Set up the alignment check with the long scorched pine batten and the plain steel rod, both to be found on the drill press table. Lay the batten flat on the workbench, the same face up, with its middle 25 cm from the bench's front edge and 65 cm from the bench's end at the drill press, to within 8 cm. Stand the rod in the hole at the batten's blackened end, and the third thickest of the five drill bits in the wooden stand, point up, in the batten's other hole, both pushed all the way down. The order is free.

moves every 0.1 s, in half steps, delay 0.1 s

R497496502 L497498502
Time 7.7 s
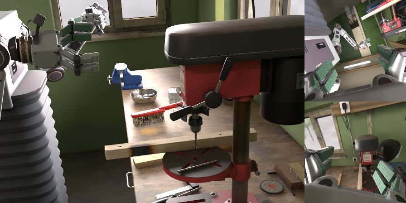C522 R462551474596508527522542412112e368638474 L428565637493507401599491492112e362631713

R497500502 L497502502
R496510501e500512500 L498510501e502512499
R497524499e502528499 L497524499e504528499
R498538501e501540497 L497538499e504542499
R498544501e498546501 L497546502e500546500
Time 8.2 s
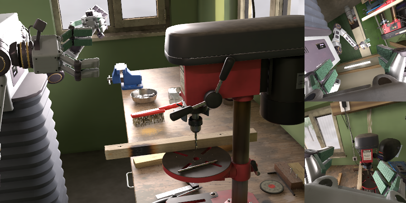C522 R462556474596508527522542412112e368641475 L428570636493507401599491492112e362634713

R497546502e498548504 L497548502e497546499
R496544501e498546504 L497544502e499544498
R496538501e502540499 L497538502e504540499
R497534502e502538496 L497536502e504540499
R498536501e502540496 L497538499e503540501
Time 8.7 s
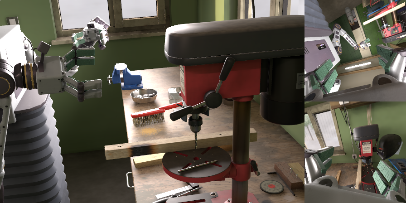C522 R462568474596508527522542412112e367653476 L428582637493507401599491492112e361646713

R498538501e502540499 L497538499e503540501
R497536502e502540499 L498536501e503540501
R497538502e500540500 L497538502e502540499
R496536501e501540497 L497538502e503540501
R497536499e502540496 L497538502e503540501
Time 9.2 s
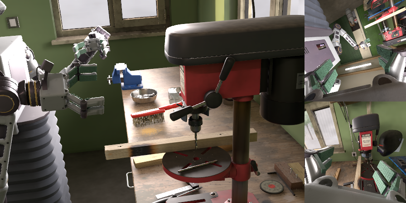C522 R462580474596508527522542412112e367665476 L428594637493507401599491492112e361657713

R498538501e502540499 L498538501e503542501
R498536501e502538496 L497536499e504540499
R497524502e507532488 L497526499e511536502
R496510501e506518491 L497512502e510520501
hold
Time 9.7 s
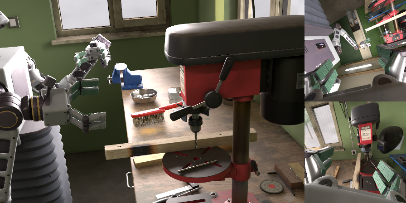C522 R462589474596508527522542412112e368675474 L428603636493507401599491492112e362668713

hold
hold
hold
R502500503498500501460 L500498500498500501460
R519512507491500508460 L516490502492498503460
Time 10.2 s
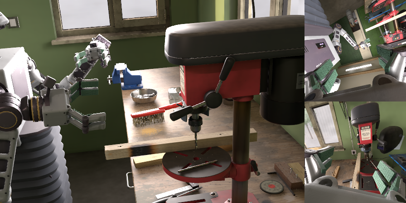C522 R462589474596508527522542412112e368676474 L428603637493507401599491492112e362669713

R538524514482502517460 L535478506483496504460
R559536521474502526461 L553468508474492508460
R572544527469500533500 L568462508469492511460
R575548527465498535500e536430443 L580460509464492514460
R574548525465498535500e563440466 L587456512460490516500
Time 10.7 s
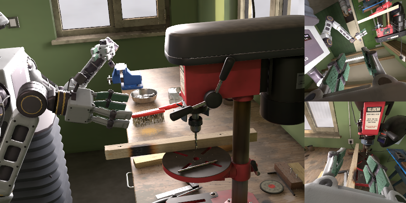C522 R477598479592533523514526404062e369665463 L441595638498486401600497498038e368671708

R569542524469496533500e562436471 L589460511462490518500
R560536523474496529500e542422463 L586464511464492519500
R552534521477496527500e530412459 L582466508464492519500
R540526514481496522500e524422467 L591466507459492522500
R528518510487496516500 L603468504455492527500
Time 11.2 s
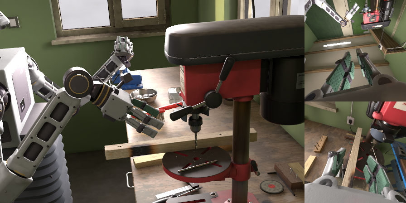C522 R495610485577562513513504401062e382645453 L466586641509454412599514503018e380674695

R517510508492496510500 L613472500456494531500
R508502504 L615478496455496534500
R501498504498498501500 L614482492455498534500
L614488487456498539500
R497496502 L615496482456500543500
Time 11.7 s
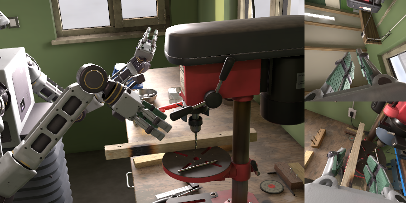C522 R499613486572568511515500401062e385636450 L497580639528428437591542493018e392674677

L614504478455502544500
L610514471454506547500
L608522465456508550500
L603532461457510555500
L597540458455512556500
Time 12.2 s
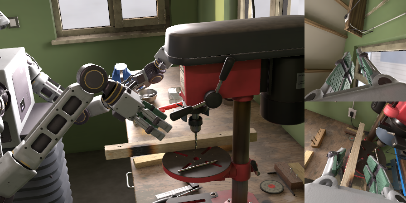C522 R499612485572568511515500401062e385636450 L528584631557426464566567466018e402669658

L588554452456512557500
L580562447457514559500
L571574444457516562500
L560580442460516562500
L544588440462518563500
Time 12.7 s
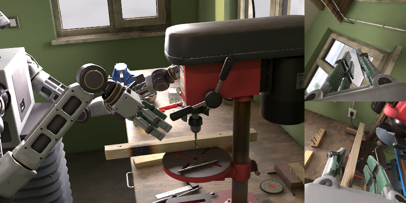C522 R499612485572568511515500401062e385636450 L551601616586454479520569431018e408663648

L532592439463518565500
L520596439467516562500
L507596438471516562500
L491596439474518562500
L479594442478518562500
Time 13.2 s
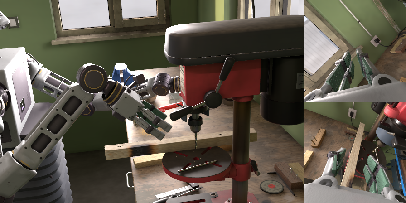C522 R499612486572568511515500401062e385636450 L558626599596499472475543413018e413656653

L468594447483518561500
L455592453486516562500
L449580462491516556500
L447566470496516548500
L457546482500512536500
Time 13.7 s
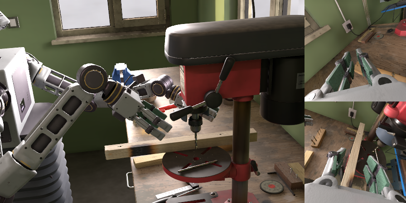C522 R499612486572568511515500401062e385636450 L548650585580542457448510415018e415652656

L470528491499508524500
L482512498499504513500
L488504500500502507500
hold
L497498502
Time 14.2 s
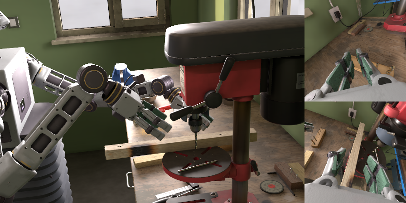C522 R499612486572568511515500401062e385636450 L543657583569554453443500418018e416652656

hold
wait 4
R493494504 L495492503
hold
R495494503 L495494503
hold
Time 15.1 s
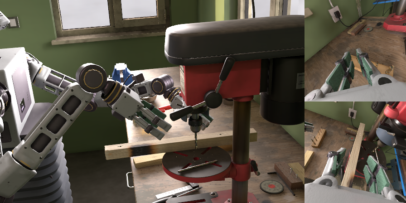C522 R498612486572568511516500401062e385636450 L543656583569554453443500418018e416652656

hold
R499512503500502500500 L507510496
R502526503 L517522489500502500500
R503538505 L521526484
R505538504 L522522486
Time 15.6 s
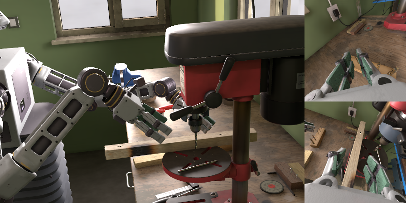C522 R499616486572568511515500401062e384637450 L545660582569555452443500418018e416650654

R503534505500502500500 L520520487
R501524504 L517516489
R498510504 L515514490
L512514492
R497496502 L506504494
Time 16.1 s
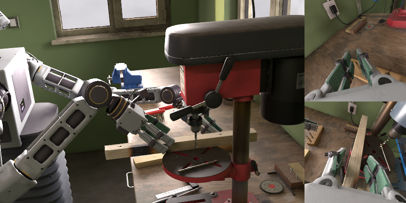C522 R500624487572568510514500401062e382642451 L551666578569554452442500418018e419645647

L499500498
hold
hold
R497496502500500500460 L495496503500500500482
R497496502500500500460
R497496502500500500460
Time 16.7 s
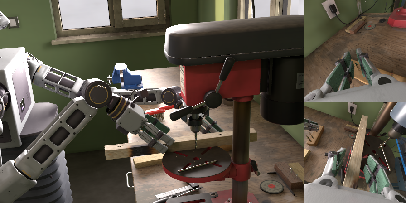C522 R500624487572568510514500401062e382642451 L552667577569555452443500418018e420644645

R496496501499500498460
R496498501499500498466
hold
hold
hold
R497486509 L497478502
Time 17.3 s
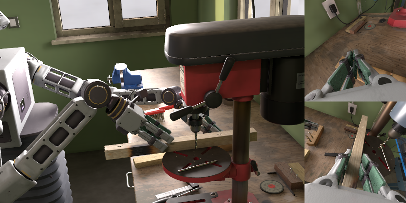C522 R500623487573568510514500401031e382642451 L552667577569555452443500418003e419644645

R493476522 L497462502
R481472548 L497452502
R470480575e518496505 L495450503
R472488592e524500508 L495438503
R481494599502496499500e539496515 L495432511
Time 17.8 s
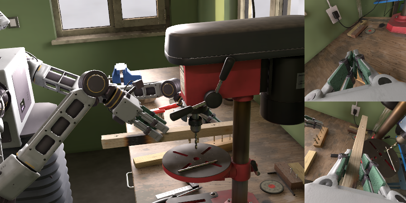C522 R496620498573568509513499401031e384639451 L552657577569555452443500418003e421641646

R498504602502494499500e550504525 L491438537
R516514604502492499500e560518537 L485452572500498500500
R531524606502490499500e569526550 L481474599
R541528602502488499500e567530559 L480488609498498501500
R545528597501488497500 L480496611498498501500
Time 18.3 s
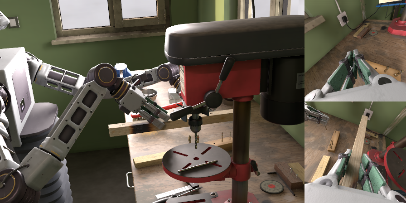C522 R500624526571569514519500402031e398641459 L549645593569555453444500417003e420643656

R544528596501490497500 L480494611500498500500
R544530596501490497500 L477496611500498500500
R545530597501490497500 L478496612500496500500
R545532597502490499500 L478498612
R545532597502488499500 L478498612500498500500
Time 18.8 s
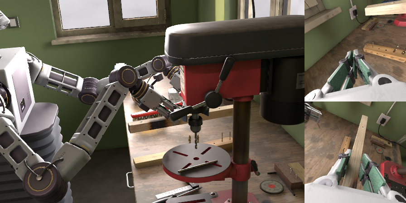C522 R513634552570568520528499404031e414647476 L544644623571554455446500416003e414651675

R544534596501488497500 L479498610498498501500
R541538595501490497500 L480496601498498501500
R532548589502492499500 L485498579500498500500
R525558582502494499500 L491496552
R516568571e506530556 L493496526
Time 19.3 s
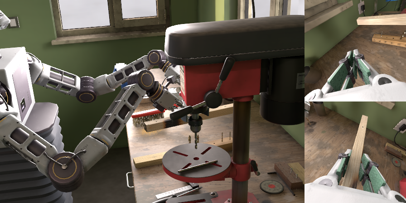C522 R523644575568569526536500407031e424650493 L540644647572554456448500415003e407653688

R506576561502498499500 L495496511
R497582554
R493582548
R491576542
R491564534
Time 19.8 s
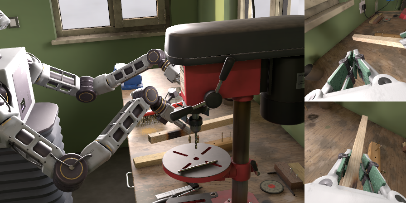C522 R525667593568568527538500407031e423658504 L539644650572554456448500415003e406653690

R494546520
R497528507 L497496499
R497520499
R496516498 L497496499
R496508498
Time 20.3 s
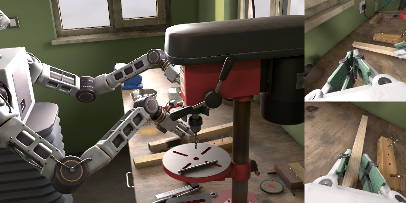C522 R524677597568568527538500407031e421662507 L539644650572554456448500415003e406653690

hold
hold
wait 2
R499496498
R499496496 L498496497
L497496495
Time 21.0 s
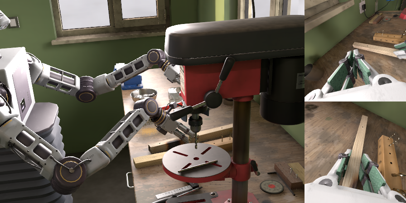C522 R524679597568568527537500407031e421662507 L539644650572554456448500415003e406653690

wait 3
R497498499
R497502499
hold
hold
R497496499
hold
hold
L497496499
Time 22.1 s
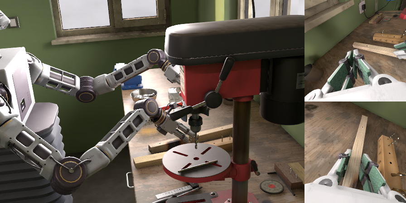C522 R525679597568568527537500407031e421662507 L539644650572554456448500415003e406654690

R499496498500500500519
hold
hold
R497498499
R496490501
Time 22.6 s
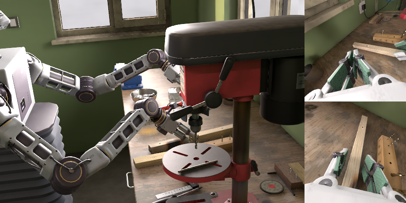C522 R525678597568568527537500407050e421662507 L539644650572554456448500415003e406653690

R492470498
R487444494
R478426485
R472420468501498497500
R465424439501498494500
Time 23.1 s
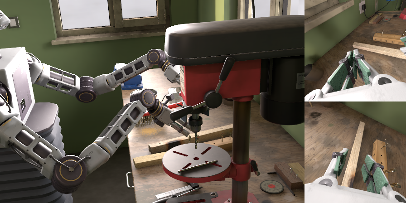C522 R521666595568568528538500407050e422660505 L539644650572554456448500415003e406653690

R460430417501500494500
R456436407503500493500
R456438404503500493500
R455438403503500493500
R456438404503500493500 L503498493500498500500
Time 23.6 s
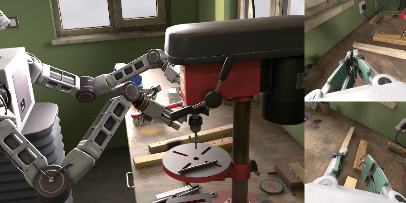C522 R511649572572563529538500407050e415656485 L539644650572554456448500415003e406654690

R456440404503500493500 L516500477500494500500
R458440403503500493500 L529500460500490500500
R459440400503500493500e437462426 L540502445502486499500
R464446404503500493500 L544504440502484499500
R471458416502500496500 L539502446500486500500
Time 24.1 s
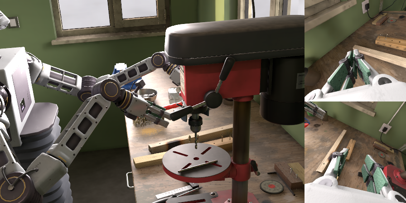C522 R500633546576557531538500407050e399648463 L547646640575555462455500411003e410651683

R478466426502500496500 L532500455499488498500
R482468433501500494500 L530500461501490497500
R485472438501500494500e449484474 L526502464502490499500
R487476439503500493500e461534502 L526500464500490500500
R488478438503500493500e470556517 L526502464500490500500
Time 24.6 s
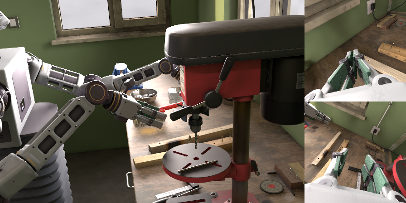C522 R495625527579552533538500408050e382637449 L556647628578555470464500407003e417646672

R491480427503500493500e467550515 L530502461500490500500
R492476412502500492500e463542512 L537502454499488498500
R494476399503500491500 L535510448499488498500
R496476388503502491500 L523524454502492499500
R498478384505502489500 L511534466502496499500
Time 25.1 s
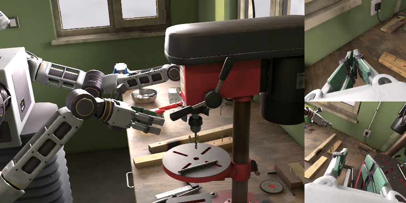C522 R493619503582545535539500408050e371651453 L566650616580555477473500404003e423637658

R498478384504500488500 L502534482
R503480388502500489500 L497528492
R512488401503500491500 L494524499
R523496415503502493500 L496516501
R533504426501502494500 L497508502
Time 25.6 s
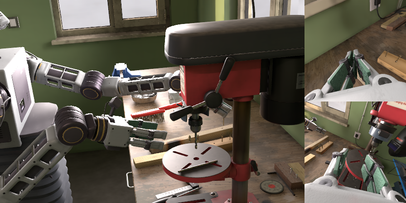C522 R495616474586535537540500408050e367658456 L567659612581555478474500404003e423636652

R538510434501502494500
R541514439
R540514448501500497500 L494496502
R531508460501500497500
R521506474501502497500
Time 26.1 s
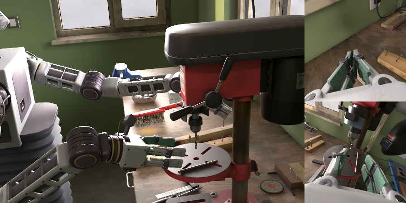C522 R506619458587532537540500408050e372654455 L567660611581555478474500404003e423636651

R510502486 L495496503
hold
hold
hold
hold
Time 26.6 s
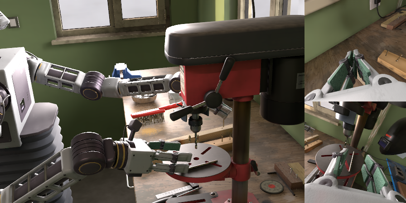C522 R509620454588531537539500408050e374653455 L567660611581555478474500404003e423636652

R498496504
R497496507 L493496504
hold
hold
hold
L492498503498500501500
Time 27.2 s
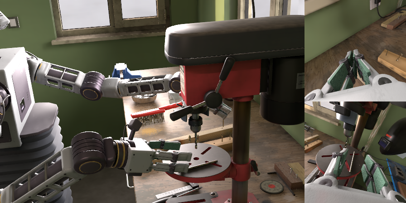C522 R509620455588531537539500408050e374653455 L567660612581555478474500404003e423637652

L490502507498500504500
hold
L493500504
hold
L495496503
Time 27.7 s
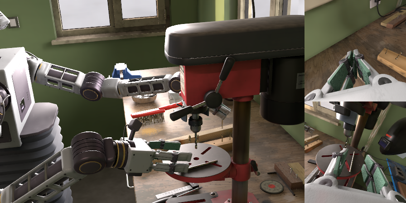C522 R509620454588531537539500408050e374653455 L566661612580556478474499404003e423637653

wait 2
R497496502
hold
R497496502500500500474
R498498504 L497500502
R502498506 L497506502
R502500506 L496508501
